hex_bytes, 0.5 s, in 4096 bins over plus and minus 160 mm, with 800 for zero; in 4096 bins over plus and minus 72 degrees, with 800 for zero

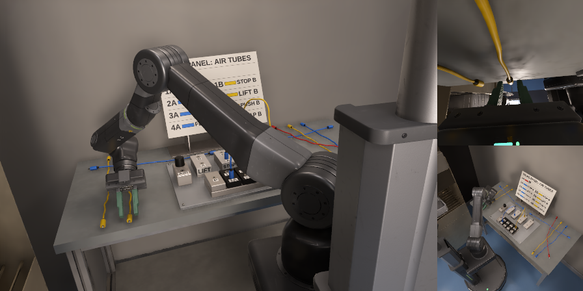R -293 500 762, 17 60 -78, 98 1 21, 29. Base. Camera 523, -3 38 92, 100 7 0

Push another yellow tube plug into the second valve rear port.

82F7FC81D800800800FEC800800800
